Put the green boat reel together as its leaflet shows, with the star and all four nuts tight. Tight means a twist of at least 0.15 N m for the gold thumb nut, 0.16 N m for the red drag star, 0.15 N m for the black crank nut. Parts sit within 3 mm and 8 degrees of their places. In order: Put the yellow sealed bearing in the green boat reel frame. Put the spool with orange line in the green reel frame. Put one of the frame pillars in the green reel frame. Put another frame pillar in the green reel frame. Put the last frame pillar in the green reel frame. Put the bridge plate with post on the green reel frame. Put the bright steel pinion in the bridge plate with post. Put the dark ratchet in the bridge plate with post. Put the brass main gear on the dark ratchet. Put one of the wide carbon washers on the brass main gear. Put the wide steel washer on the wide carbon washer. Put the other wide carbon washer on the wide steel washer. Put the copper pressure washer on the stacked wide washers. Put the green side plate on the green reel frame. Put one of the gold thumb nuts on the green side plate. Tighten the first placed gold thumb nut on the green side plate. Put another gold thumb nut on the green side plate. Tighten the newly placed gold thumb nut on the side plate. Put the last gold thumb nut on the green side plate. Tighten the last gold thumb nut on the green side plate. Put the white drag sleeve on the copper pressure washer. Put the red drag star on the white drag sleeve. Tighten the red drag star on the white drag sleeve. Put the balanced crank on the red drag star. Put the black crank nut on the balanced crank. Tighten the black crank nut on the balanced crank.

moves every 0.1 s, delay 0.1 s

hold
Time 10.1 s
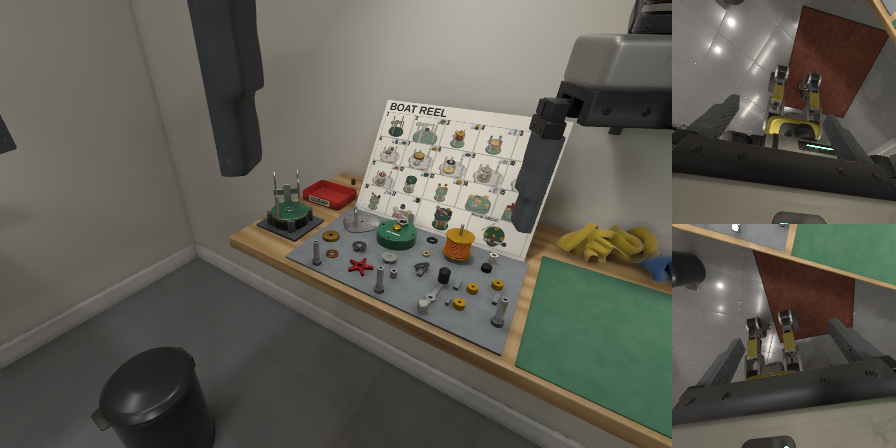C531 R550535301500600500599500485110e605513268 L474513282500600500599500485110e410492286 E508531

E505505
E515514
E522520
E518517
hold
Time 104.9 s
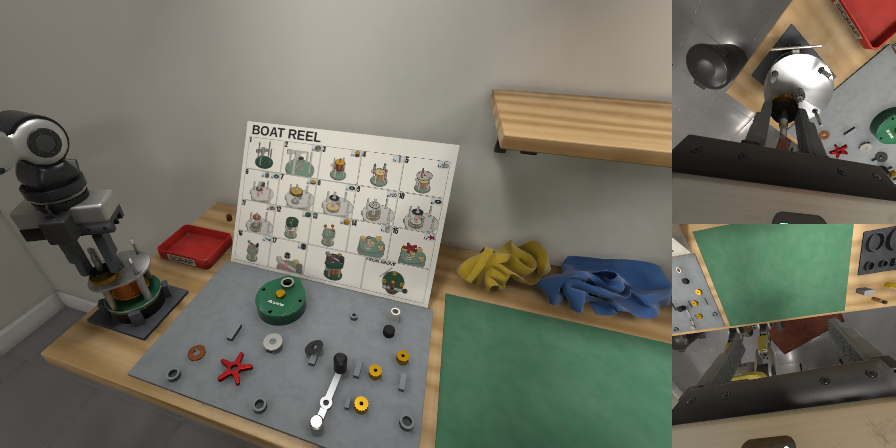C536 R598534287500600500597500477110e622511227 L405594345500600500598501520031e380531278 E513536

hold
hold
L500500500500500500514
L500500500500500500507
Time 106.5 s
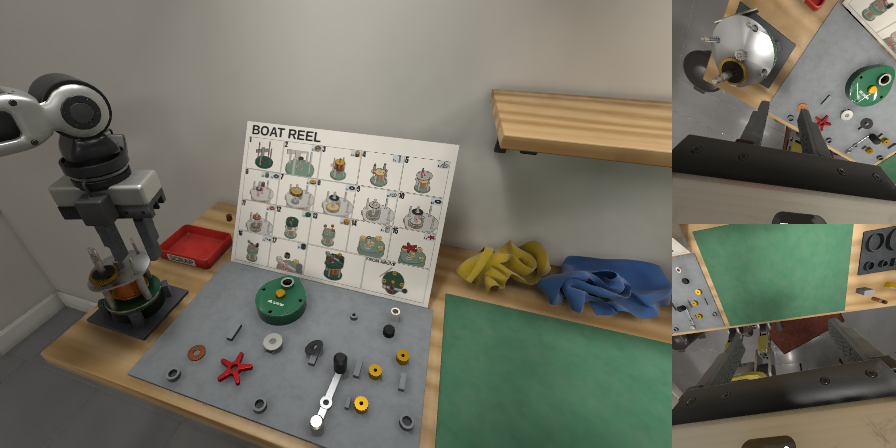C536 R598533287500600500597500477110e622511228 L428583340499600500600501502038e384527284 E513536

L544523490500510500500e516498520
L545522490500510500500e519498522
L545522490500510499500e522501523
L544523490500509499500e524503523
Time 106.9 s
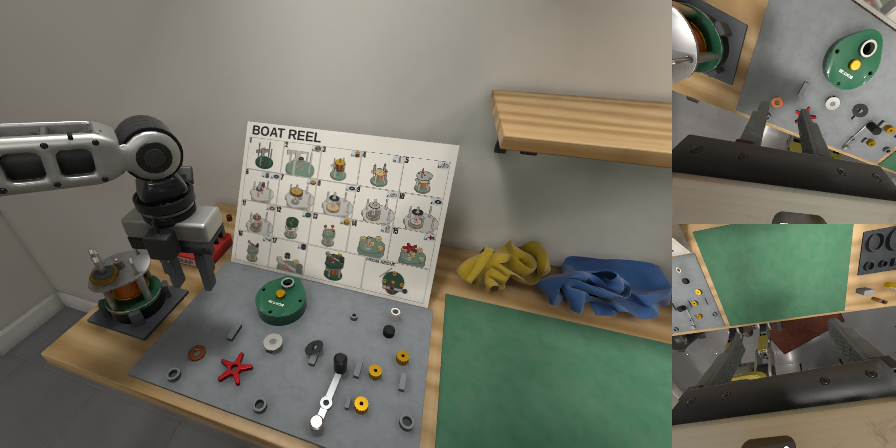C536 R598534287500600500597500477110e622511228 L448594336499600500599501487038e391527293 E513536

L543523490500509500500
L540525491500509500500
L534527493500508499500
L521526495500505499500
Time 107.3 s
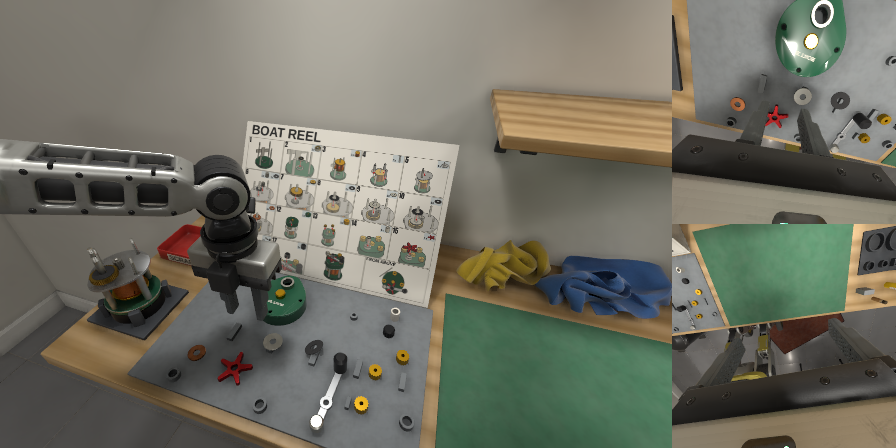C536 R598533287500600500597500477110e622511228 L467604331499600500596501473038e404530303 E513536

L509523498
L502514500
hold
hold
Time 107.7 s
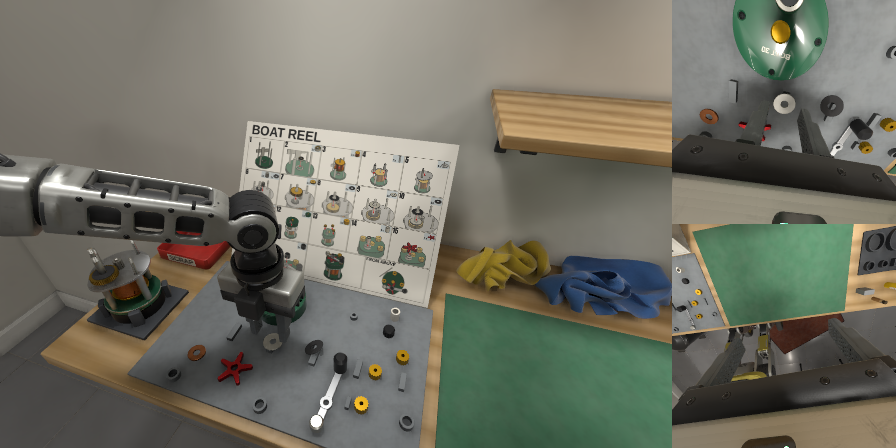C536 R598533287500600500597500477110e622511227 L473614330500600500595500469038e409534307 E513536

L500500500
L500501500
L500508500
L500515499
L500514499
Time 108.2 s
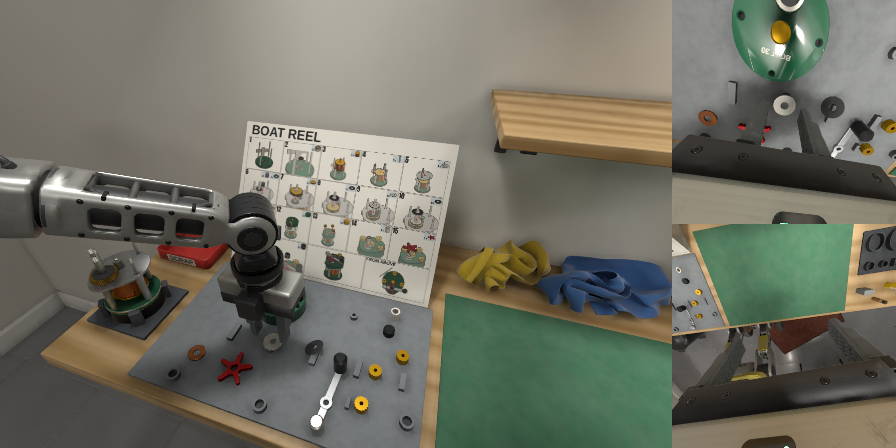C536 R598534287500600500597500477110e622511228 L473614330500600500595500469038e409535307 E513536

L501508500e504502502
L501504500e501497501
Le500499500
hold
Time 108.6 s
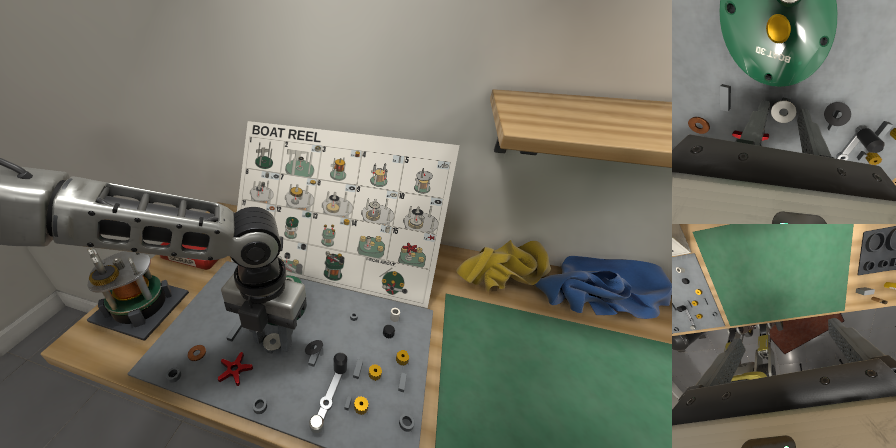C536 R598534287500600500597500477110e622511227 L473619330500600500595500469038e410536307 E513536

L499500500500500500490
hold
L500500500
hold
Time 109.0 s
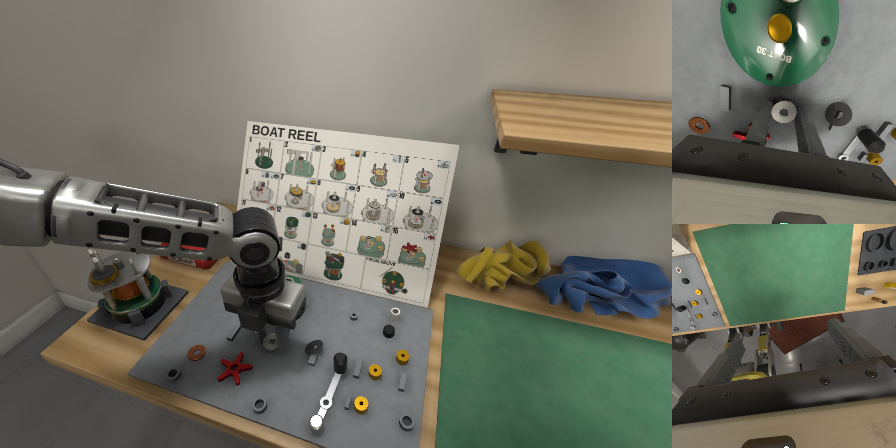C536 R598534287500600500597500477110e622511227 L473620330500600500595500469031e410536307 E513536

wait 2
L500487500
L499474500
L492464502500498500500
L482459504500496500500
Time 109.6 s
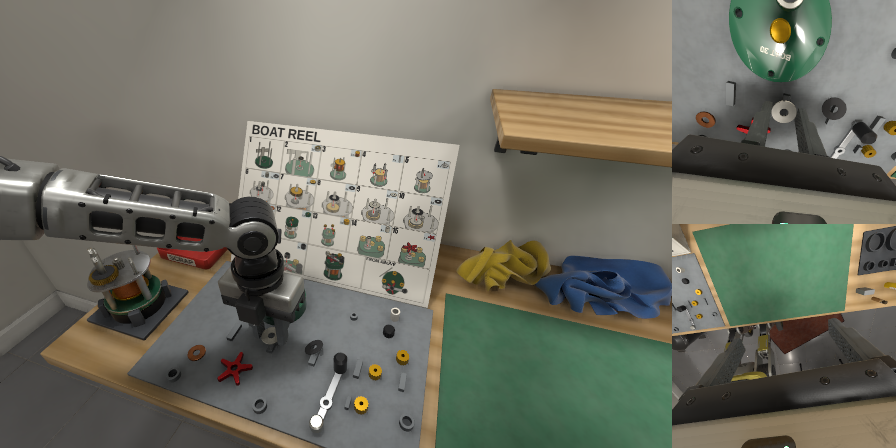C536 R598534287500600500597500477110e622511227 L473614330500600500595500469031e409534307 E513536

L469465507500493500500e475484482
L459474509500491500500
L455478510499490500500
L454478511499490501500
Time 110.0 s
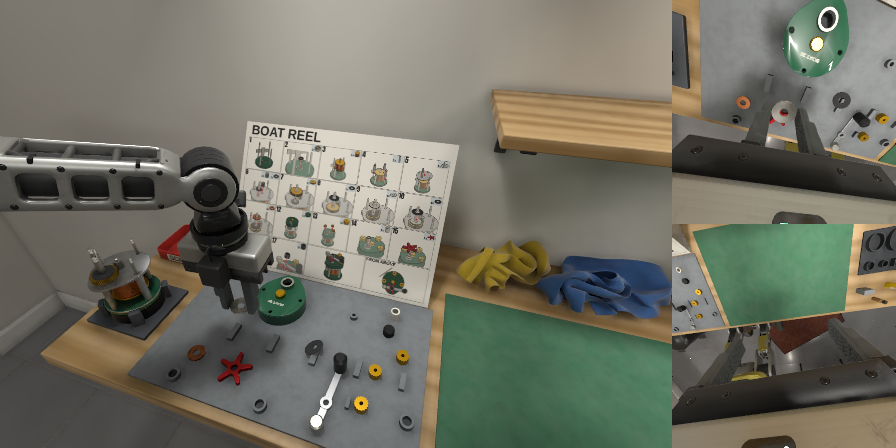C536 R598534287500600500597500477110e622511228 L462600332500600500597500476031e398528299 E513536

L453478511500490501500
L453477511500490500500
L453477511500489500500
L453478510500489501500e485497479
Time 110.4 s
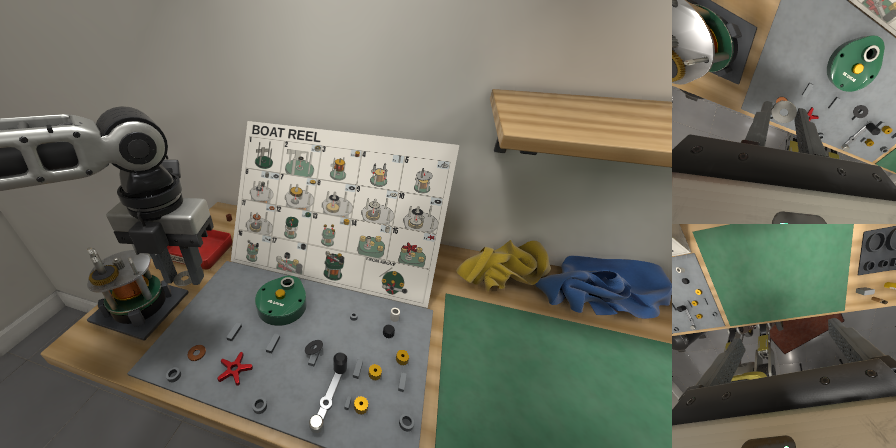C536 R598534287500600500597500477110e622511228 L439589337501600500600499494031e387528288 E513536

L454477510500490501500
L454478510500490501500
L454481511500490501500
L456486511500490500500
